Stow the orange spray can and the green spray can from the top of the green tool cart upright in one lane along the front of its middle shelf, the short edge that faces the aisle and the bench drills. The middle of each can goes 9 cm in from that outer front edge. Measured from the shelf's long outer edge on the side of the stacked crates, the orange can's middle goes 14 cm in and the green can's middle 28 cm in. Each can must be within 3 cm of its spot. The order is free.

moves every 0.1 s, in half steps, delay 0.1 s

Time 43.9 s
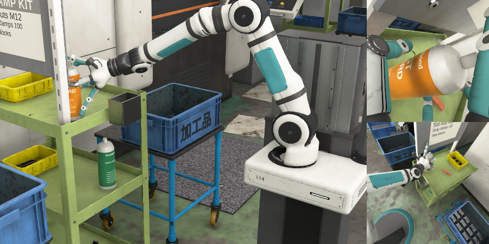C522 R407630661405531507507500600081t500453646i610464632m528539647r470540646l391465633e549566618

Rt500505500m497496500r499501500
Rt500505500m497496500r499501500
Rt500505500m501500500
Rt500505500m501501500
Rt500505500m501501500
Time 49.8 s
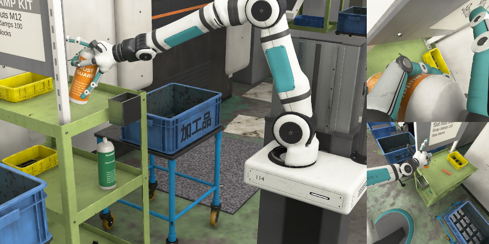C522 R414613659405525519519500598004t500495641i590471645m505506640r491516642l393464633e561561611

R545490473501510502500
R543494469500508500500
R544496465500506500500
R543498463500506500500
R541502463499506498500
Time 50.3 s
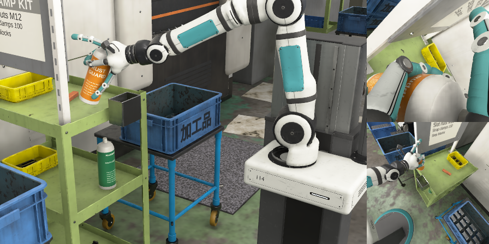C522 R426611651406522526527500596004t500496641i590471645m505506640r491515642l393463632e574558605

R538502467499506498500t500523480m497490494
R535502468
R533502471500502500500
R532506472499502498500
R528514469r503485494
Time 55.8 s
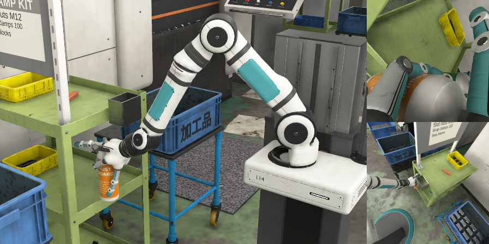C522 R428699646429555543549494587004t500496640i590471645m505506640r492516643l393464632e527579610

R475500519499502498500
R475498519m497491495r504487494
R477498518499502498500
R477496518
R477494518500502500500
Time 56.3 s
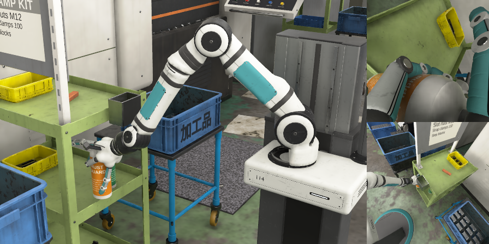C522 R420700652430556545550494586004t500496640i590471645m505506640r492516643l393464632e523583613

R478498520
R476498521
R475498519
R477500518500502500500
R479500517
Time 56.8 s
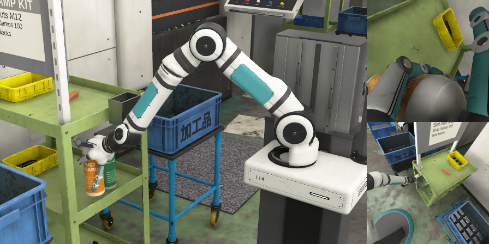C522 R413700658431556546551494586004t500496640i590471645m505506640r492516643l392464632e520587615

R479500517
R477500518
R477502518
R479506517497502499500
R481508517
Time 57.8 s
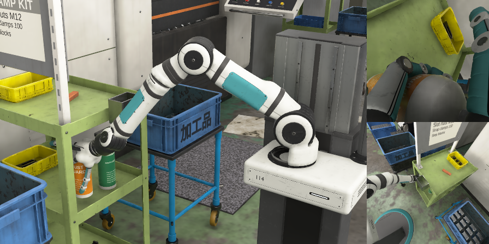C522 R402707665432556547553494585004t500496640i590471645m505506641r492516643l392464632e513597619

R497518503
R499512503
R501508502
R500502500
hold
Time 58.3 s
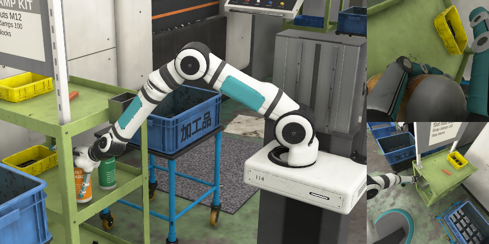C522 R401712666431556547553494585004t500496640i590471645m505506641r492516643l392464632e510601620

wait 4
R503494501
Rt500524477m496491494r503487495
hold
hold
R504498498
hold
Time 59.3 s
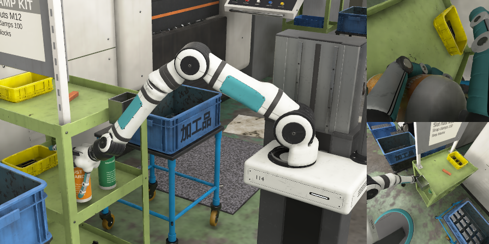C522 R401712666431556547553494585004t500496640i590471645m505506640r492517643l392464632e510601620

R504500498
R502500499
R502502499
R503500501
R503502501
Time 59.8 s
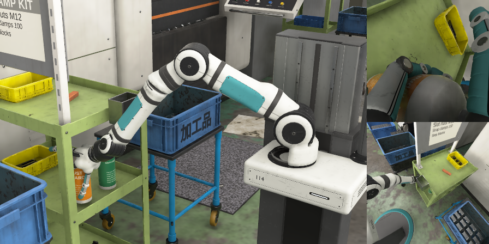C522 R401713666431556547553494585004t500496640i590471645m505506640r492517643l392464632e510602620

R501502502
R501502502
R503502501
R504502500
R502502499
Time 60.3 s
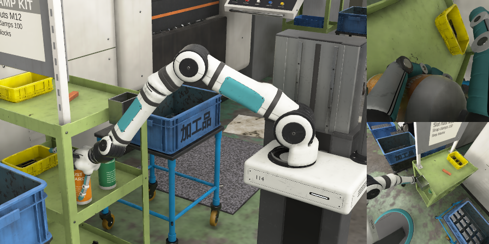C522 R401715666431556547553494585004t500496640i590471645m505506640r492517643l392464632e509603620

R502502499
hold
R504498500
R504500500
R504502500
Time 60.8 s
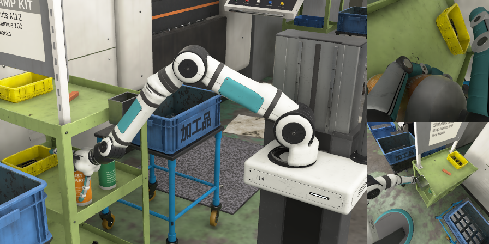C522 R401716666431556547553494585004t500496640i590471645m505506640r492516643l392464632e509604620

R502496499
R502496499
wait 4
Rt500522479r505488494l504502503
R503498501t500512491m498495497r502494498l502501502
Rt500499500m500500501r500499500l500500501
Rm500501500r499500500l501500500
Rm501501500r499500500l501500500
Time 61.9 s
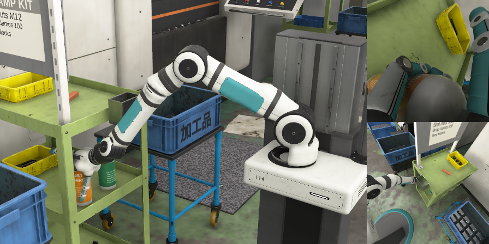C522 R401716666431556547553494585006t500495641i590471645m505507641r492517644l392463632e509604620

Rt500501498r499500499l500501500
Rt500500499m501501500r498501500l501501501
R502500499t500494500i503499499m504505501r495504500l500501501
Rt500482503i513496493m509513503r490509502l498501500
Rt500474504i513496492m513519504r485513502
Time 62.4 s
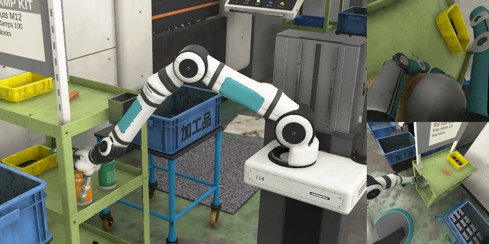C522 R401715666432556547553494585016t500489641i592470644m508511642r489521644l391463631e509604620

Rt500477504i511496492m512516504r488512502l497500498
Rt500485503i509497493m509513503r491510501
Rt500490502i510496492m507510502r494509501
Rt500490501i508497493m507510501r494509501
Rt500489500m507510500r493509500
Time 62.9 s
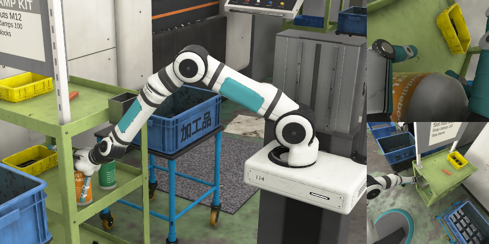C522 R401716666432556547553494585070t500458647i611464631m524533647r473538647l388463629e509604620

Rt500489500m507510500r493509500
Rt500489500m507510500r493509500
Rt500490500m506509500r494508500
Ri503499498
Rm502503500r499502500
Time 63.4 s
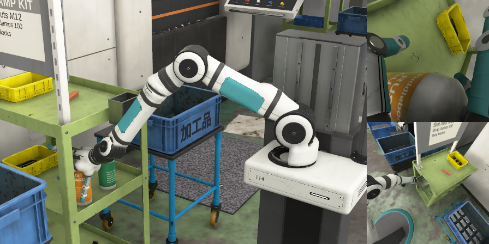C522 R401716666432556547553494585102t500442647i610464632m534547647r463550647l387463629e509604620

Ri503499497r500499500
Rr501498500
Rr502498500
Rr502498500
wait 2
R504494498
R506490498
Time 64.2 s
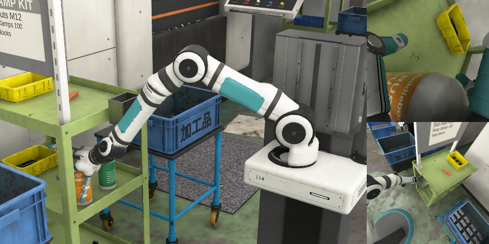C522 R401716666432556547553494585102t500441647i612463629m534548647r465548647l387463629e509604620

R508484494
R511482491
R517480489
R521476487
R522474486
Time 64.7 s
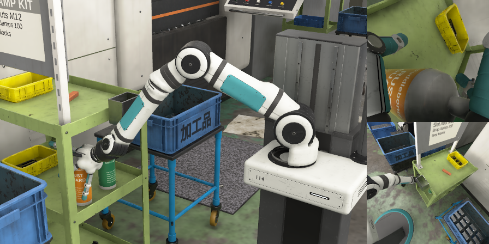C522 R404712665432556547553494585102t500441647i612463629m534548647r465548647l387463629e511600619

R522474484
R524478484501500502500
R524480484
R525482483502500504500
R527484482500498504500
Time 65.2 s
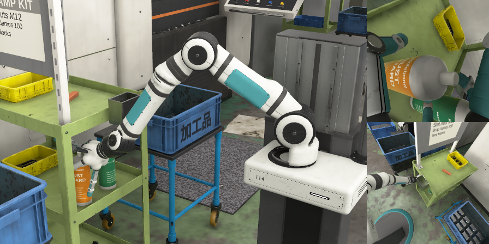C522 R410706660431555547553494585102t500441647i612463629m534548647r465548647l387463629e516591616

R527486482500498504500
R528488484502500504500
R527490482502500504500
R527492482500500504500t500499500
R528494484500500506500
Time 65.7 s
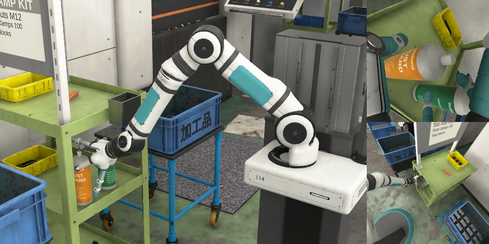C522 R417703656429552546552496585102t500441647i612463629m534548647r465548647l387463629e519587614

R530498483t500499500m501501500
R529496481502498504500
R528494480500498506500t500499500r499501500
R530496479m501501500
R530496479502498504500t500498500m501501500
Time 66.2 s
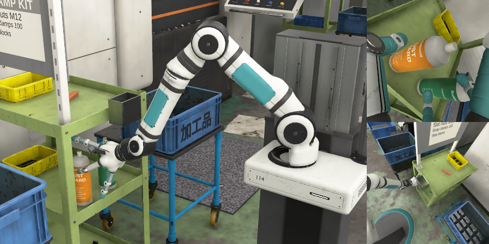C522 R425702650425548546552498586103t500440647i612463629m535548647r465548647l387463629e523583612

R530494479502498504500m501501500r499501500
R528496480502498504500m501501500r499501500
R529496481502498504500t500498500m502502500r499502500
R527494482502498504500
R529494481500496504500t500497500m502503500r498503500
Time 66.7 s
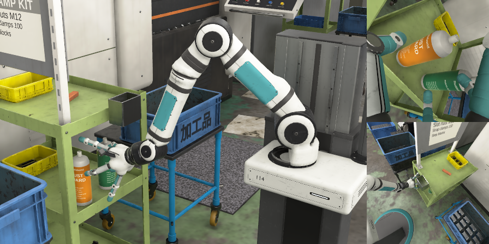C522 R433701644423545545550499587108t500438647i612463629m536550647r464550647l387463629e525581609

R530496479t500498500m501501500r499501500
R530496479501498502500t500496500m503504500r497504500
R528496480502496504500t500498500m501501500r499501500
R528496480502496504500t500496500m503504500r497504500
R527498482501496502500t500499500m501501500r499501500
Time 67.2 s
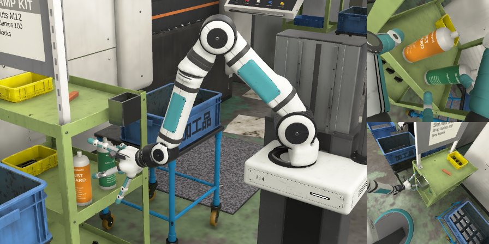C522 R439700639421543543547500588115t500434647i612463629m539553647r462553647l387463629e527579608

R526498480501496502500t500496500m502504500r497504500
R525496481501496502500t500499500m500501500r499501500
R523496482501496502500t500496500m502503500r497503500
R521498487501496502500t500499500m501501500r499501500
R516500491t500496500m503503500r498503500
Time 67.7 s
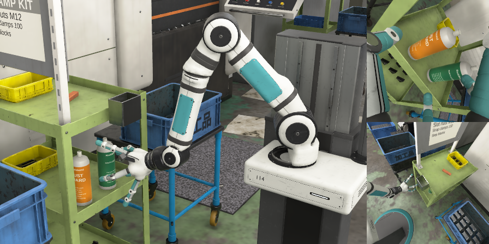C522 R446700634418541540544500590122t500431647i612463629m540556647r459556647l387463629e529577606

R510500494t500494500m504506500r496505500
Rt500493500m504506500r496506500
hold
hold
hold
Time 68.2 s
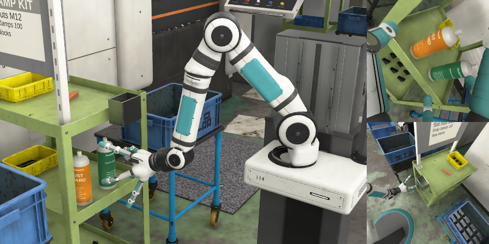C522 R448700633418541539543500590138t500423647i612463629m545562647r455562647l387463629e529577605

hold
hold
R500500500
hold
hold
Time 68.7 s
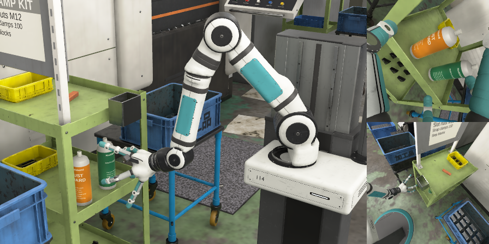C522 R448700633418541539543500590139t500422647i612463629m545563647r454563647l387463629e529577605

hold
hold
hold
hold
hold
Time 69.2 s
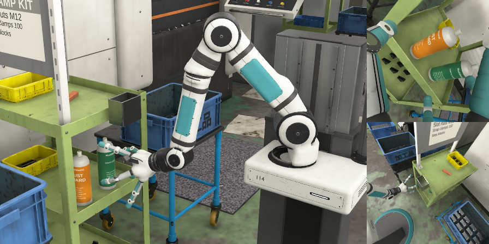C522 R448700633418541539543500590139t500422647i612463629m545563647r454563647l387463629e529577605

done
